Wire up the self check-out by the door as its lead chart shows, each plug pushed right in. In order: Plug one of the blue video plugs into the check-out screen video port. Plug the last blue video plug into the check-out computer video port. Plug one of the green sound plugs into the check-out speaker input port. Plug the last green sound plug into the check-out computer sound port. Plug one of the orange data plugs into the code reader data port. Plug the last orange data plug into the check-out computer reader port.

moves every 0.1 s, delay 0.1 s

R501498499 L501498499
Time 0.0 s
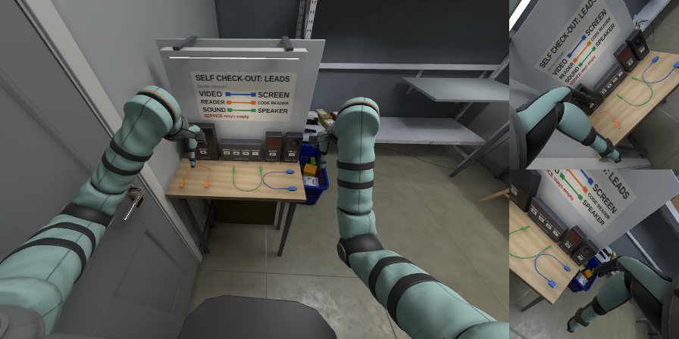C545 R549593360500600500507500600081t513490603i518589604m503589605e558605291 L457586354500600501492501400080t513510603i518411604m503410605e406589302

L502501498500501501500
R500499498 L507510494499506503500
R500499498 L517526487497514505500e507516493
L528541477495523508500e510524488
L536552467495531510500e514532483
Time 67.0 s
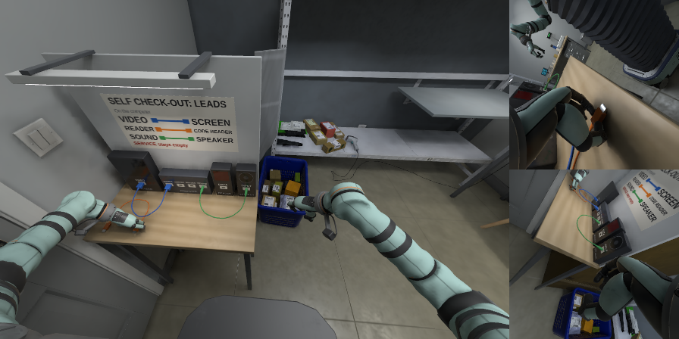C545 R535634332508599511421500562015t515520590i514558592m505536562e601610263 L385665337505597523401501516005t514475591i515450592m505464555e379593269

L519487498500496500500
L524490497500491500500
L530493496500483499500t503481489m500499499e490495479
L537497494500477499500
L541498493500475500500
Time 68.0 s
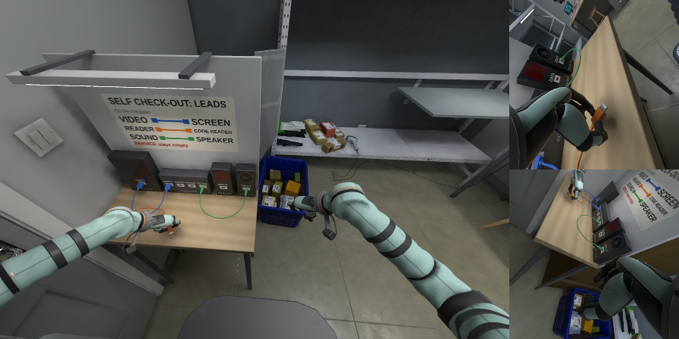C545 R535634332508599511421500562015t515520590i514558592m505536562e601610263 L422662333487597520417500445005t516474591i515450592m505463553e374592255

L543497497501473500500
L542498496501473500500e546556484
L542499496501473500500
L541499495501473501500
L541499496500473501500
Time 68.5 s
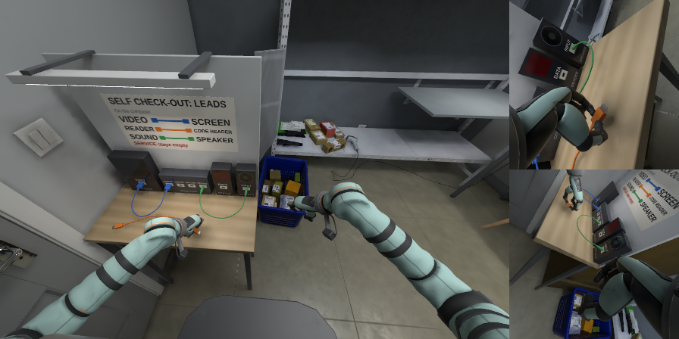C545 R535634332508599511421500562015t515520590i514558592m505536562e601610264 L445662331480597512454502411005t516474590i515450592m505463553e399620247

L540499496500474501500
L535499496500478501500
L528501496500484501500
L520504496500491501500e521504505
L515506497e502500510
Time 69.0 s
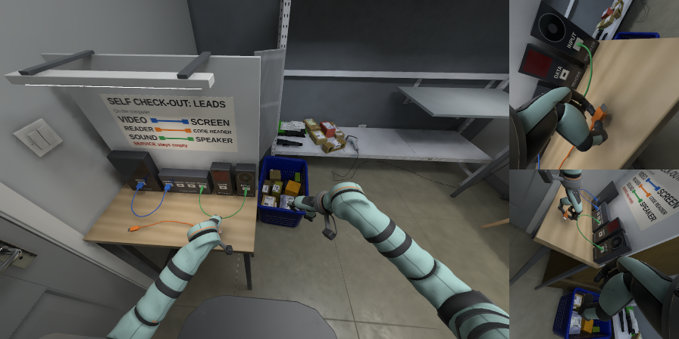C545 R535634332508599511421500562015t515520590i514558592m505536562e600610264 L462662329476597504489502401005t516474590i515450592m505463553e425630246

L512509498e500499507
L510509497t501486493i503514491e503500503
L506504498t500495498i501505498
Lt500501500i501500500
Lt500501500i500499500
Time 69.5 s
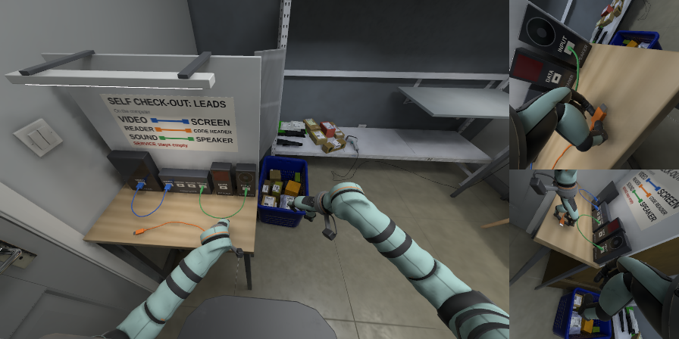C545 R535634332508599511421500562015t515520590i514558592m505536562e600610263 L467666329476597504489501401006t516475591i515450592m505463553e426630248

Lt500502500i500498500
Lt500503499i499498499
Lt499506500i499493499m500500501
Lt499508501i499491500m500501505
Lt499504500i499493500m500500505
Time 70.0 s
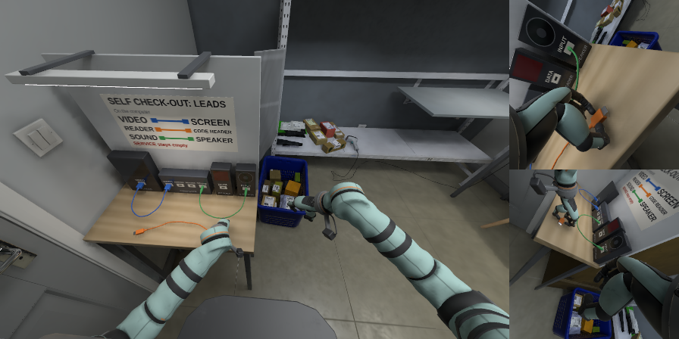C545 R535634332508599511421500562015t515520590i514558592m505536562e600610263 L467666329476597504489501401016t515481591i514443592m505463555e426630248

Lt499500500m500500505
L499498499m500500505
L499492499
L500485499i500501500
L500479499e501499504
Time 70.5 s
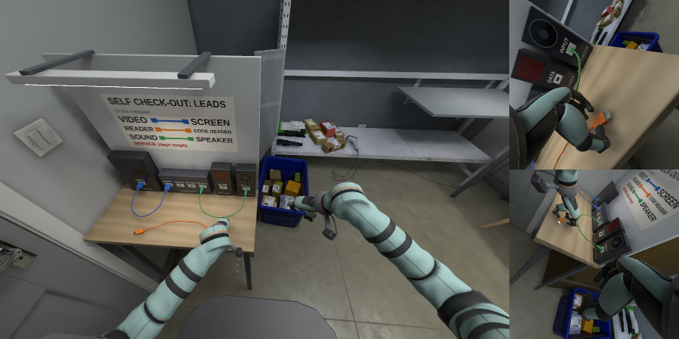C545 R535634332508599511421500562015t515520590i514558592m505536562e600610263 L467663329476597504489501401017t514481591i514439592m505463562e427630248

L499475499e497498509
L499478499e499499507
L500484499e504501503
L500490499e504501501
hold
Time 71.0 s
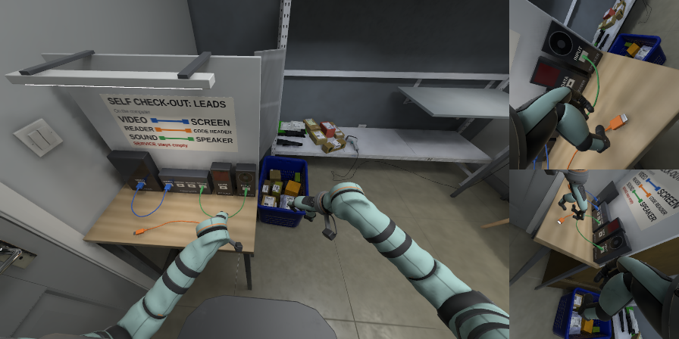C545 R535634332508599511421500562015t515520590i514558592m505536562e600610263 L467654328476597504489501401017t514481591i514440592m505463562e427630250

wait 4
L499499499
hold
L499499499
hold
L499499499
L499499499500501500500
L500498499500505500500
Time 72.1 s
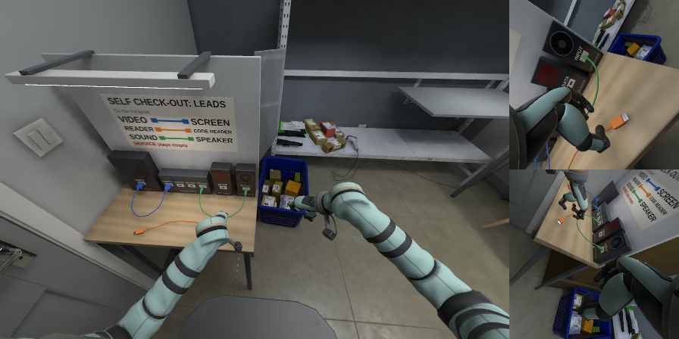C545 R535634332508599511421500562015t515520590i514558592m505536562e600610263 L466654328476597504489501401017t514481591i514440592m505463562e427630250

L500497499500511500500
L499496498501519500500
L499495498501526501500
L499494498501531501500e453481517
L499494498501535500500
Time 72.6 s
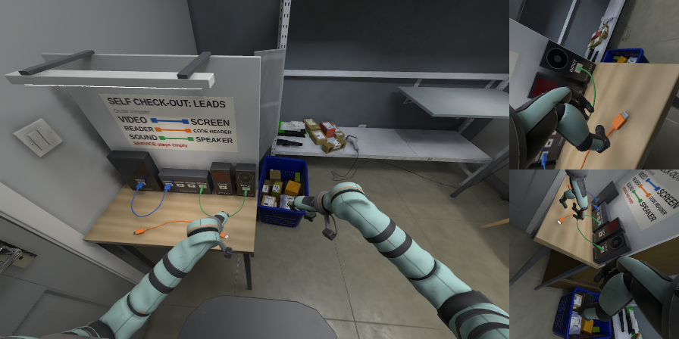C545 R535634332508599511421500562015t515520590i514558592m505536562e600610263 L466652328477597513456502410017t514481591i514440592m505463562e410624255

L499494497501537500500
L500494497501538500500
L500493497501538500500
L499493498501538500500
L498493498501538500500
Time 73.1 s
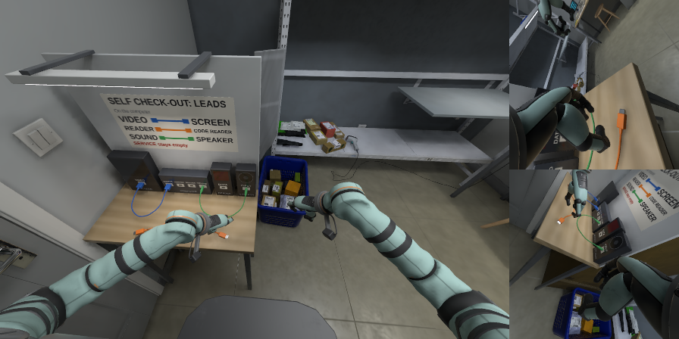C545 R535634332508599511421500562015t515520590i514558592m505536562e601610263 L467649328490596528408502461017t514481591i514440592m505463562e388605269

L498493499501537500500e484463528
L498493499501537501500e493471526
L499493499501537501500e499478524
L500493500500537499500e505486522
L499493500500538498500
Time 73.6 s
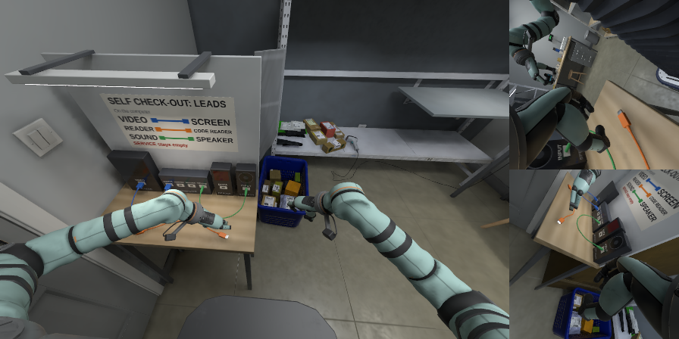C545 R535634332508599511421500562015t515520590i514558592m505536562e601610263 L467647327510595531405500530017t514481591i514440592m505463562e385591282

L500493499500538498500
L500493499500537498500
L500493500500538498500
L500494500501538499500
L500494500501538499500
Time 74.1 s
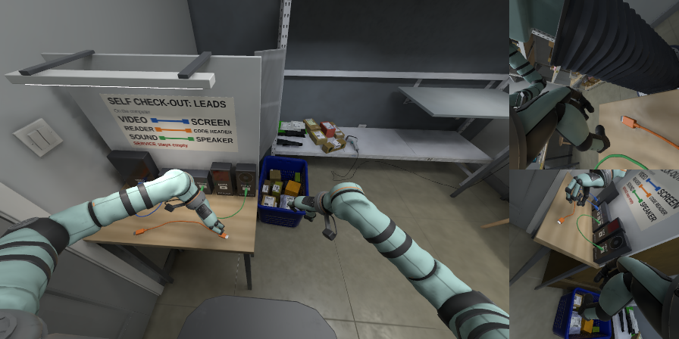C545 R535634332508599511421500562015t515520590i514558592m505536562e601610263 L467643327532594516449503586017t514481591i514440592m505463562e393588294

L500495500500538499500
L501497500501538499500
L502498501501537499500
L501499501501534499500
L501503500501530499500
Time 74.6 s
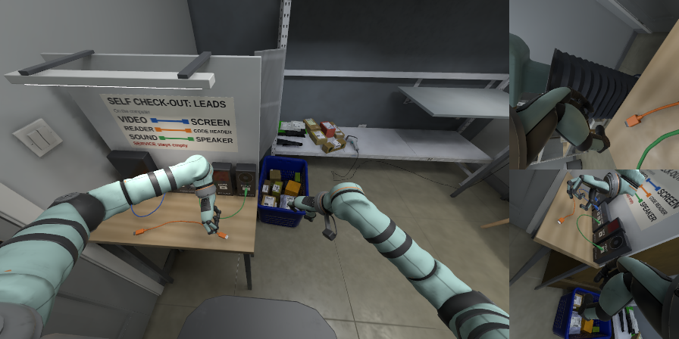C545 R535634332508599511421500562015t515520590i514558592m505536562e600610263 L467642327538592492517502599017t514481591i514440592m505463562e407584306

L502517499500519500500
L502530498500507501500
L500530498
L499522499501500500500
L500511499
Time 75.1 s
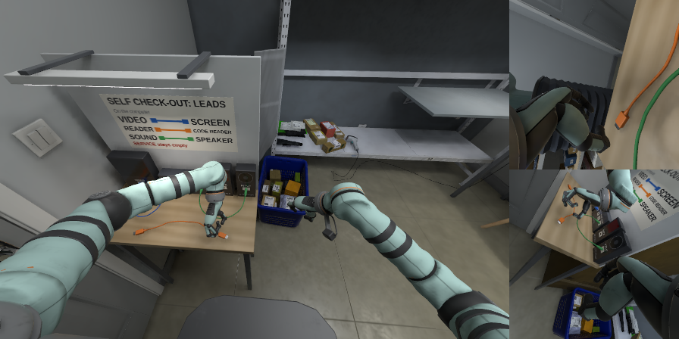C545 R535634331508599511421500562015t515520590i514558592m505536562e600610263 L468654327536592483539502592017t514481591i514440592m505463562e415591306

hold
hold
hold
L499506499
L498513500
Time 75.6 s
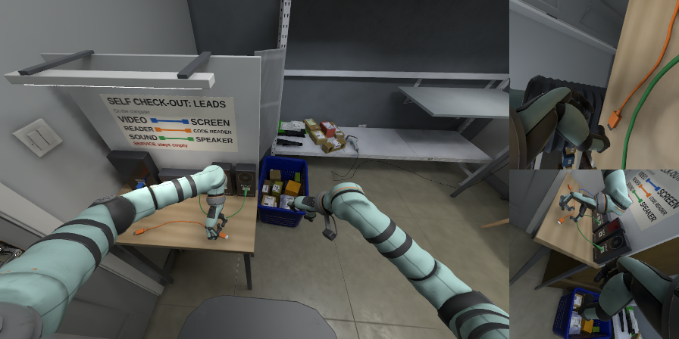C545 R535634332508599511421500562015t515520590i514558592m505536562e600610263 L468658327536592484539501592017t514481591i514440592m505463562e416593305

L499515500
L500515499t500498500i500503500
L500512499t501495500i501505500
L499508499i501505500
L500504499i500505500
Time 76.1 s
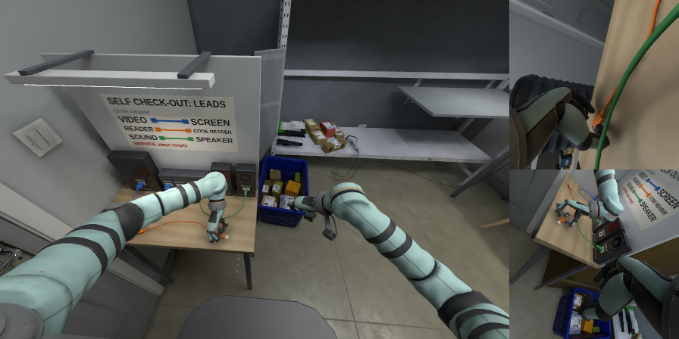C545 R535634332508599511421500562015t515520590i514558592m505536562e600610263 L467666327536592483539501592011t515478591i515444592m505463562e420597304

L500500499t500498500i500505500
Lt500498500i501505500
Lt500498500i501505500
L500499499501500500500t500499499i501503499
Lt501491495i502509494m500500498
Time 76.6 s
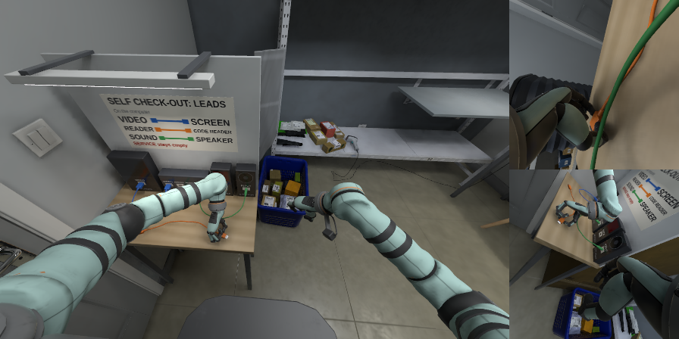C545 R535634332508599511421500562015t515520590i514558592m505536562e600610263 L468666327536592484539501592007t515476591i515449592m505463562e420597303

Lt502484492i503515490m500500497
Lt502483491i503516489
L499498499t502482491i503518489m500500497
Lt502481490
Lm500500497
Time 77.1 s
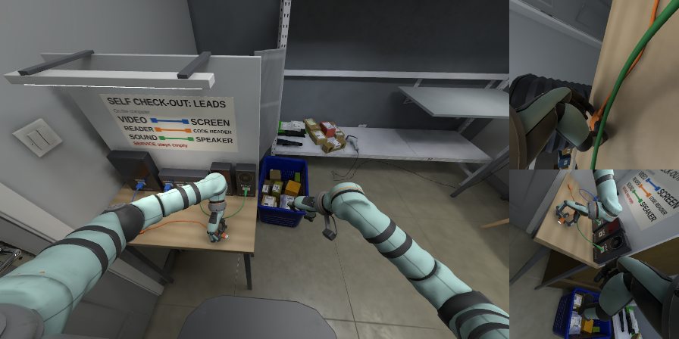C545 R535634332508599511421500562015t515520590i514558592m505536562e600610263 L467666327536592484539500592006t515475591i515450592m505463558e420597303

Li504518488
L500497499
L500489500m500500498
L500480501500498500500
L500478500500491500500
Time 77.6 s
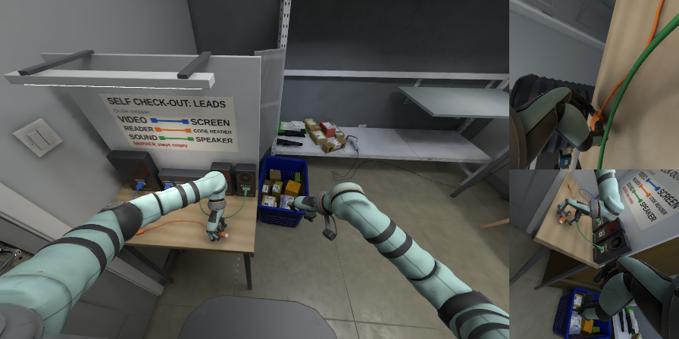C545 R535634332508599511421500562015t515520590i514558592m505536562e600610263 L467662327536592485538500592006t515475591i515450592m505463555e417595304

L500478500500483500500m500499498
L499474501500475500500
L499470503499469500500
L498472507499466499500
L498476511500466499500
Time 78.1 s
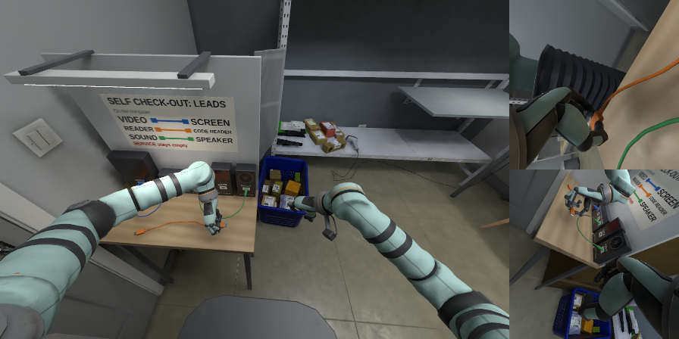C545 R535634332508599511421500562015t515520590i514558592m505536562e600610263 L467648330538592504489500599006t515475591i515450592m505462553e403590300

L497483516500466499500
L496489522499465499500
L496494526500466499500
L496498528500466500500
L497499529500465500500
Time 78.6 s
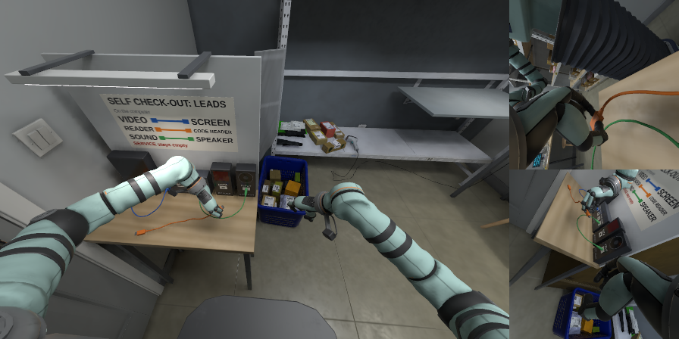C545 R535634332508599511421500562015t515520590i514558592m505536562e601610263 L465643344528593526431501572006t515475591i515450592m505462553e395590294

L498499529501465500500
L499499530501466500500
L500499529501468500500
L500501523501473500500
L501504517501479500500
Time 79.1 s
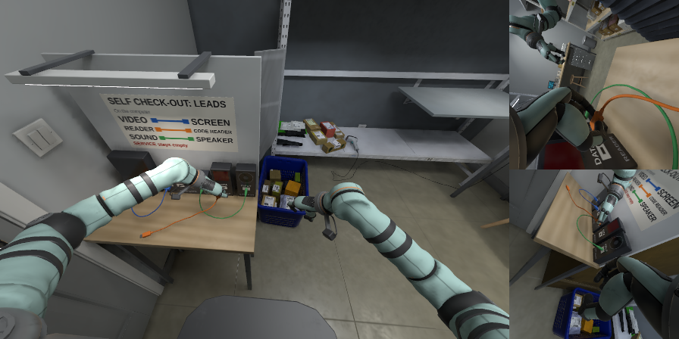C545 R535634332508599511421500562015t515520590i514558592m505536562e600610263 L464643360508593537402501519006t515475591i515450592m505462553e395590294

L501509512501488500500
L500515510501495500500
L500517508
L500514505
L500508502
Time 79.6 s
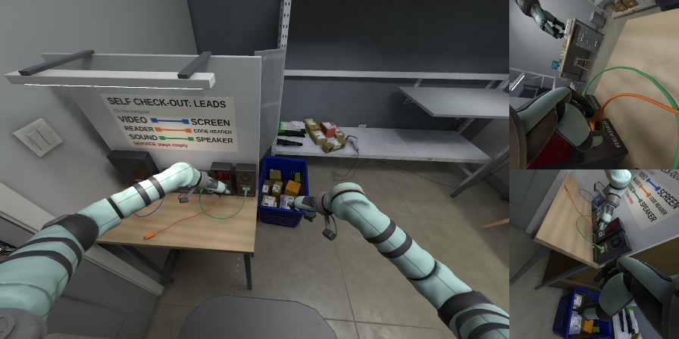C545 R535634332508599511421500562015t515520590i514558592m505536562e600610263 L464651366504592538400501508006t515475591i515450592m505462553e400594294

hold
hold
hold
L502499502
L504500505
L503500505
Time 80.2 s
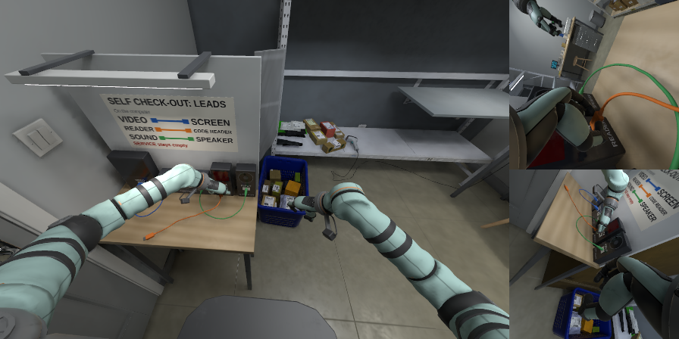C545 R535634332508599511421500562015t515520590i514558592m505536562e601610263 L464652367504592538400501508006t516475591i515450592m505462553e402595296

L501499504
L501498504
L501498504
L500499504
L500499505
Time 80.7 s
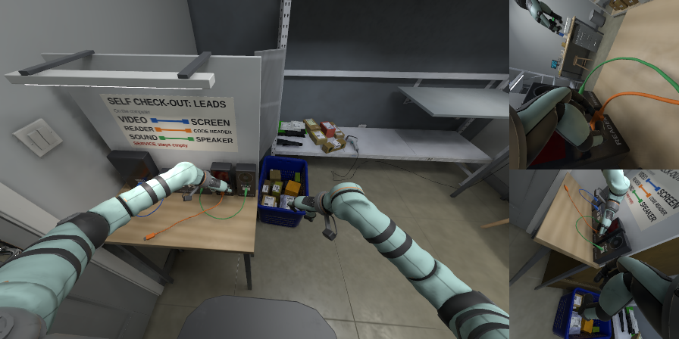C545 R535634332508599511421500562015t515520590i514558592m505536562e600610263 L465652370504592538400501508006t516475591i515450592m505462553e404595297

hold
L500499503
hold
hold
L498499503501506500500
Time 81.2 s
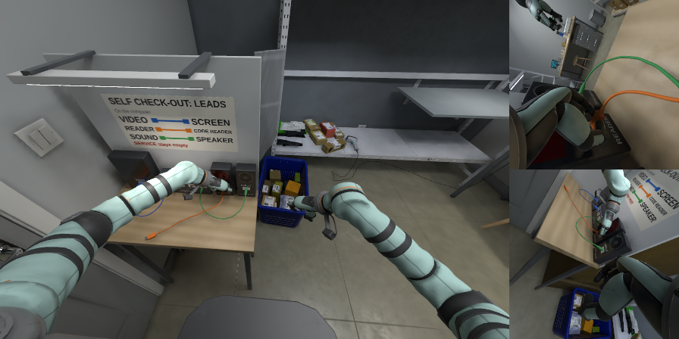C545 R535634332508599511421500562015t515520590i514558592m505536562e600610264 L465652371504592538400501508006t518475591i515450592m505462553e404595298

L497499504500510500500
L498498506500506500500t498481490i504518487
L499498508500502500500
L500499509
L500499508
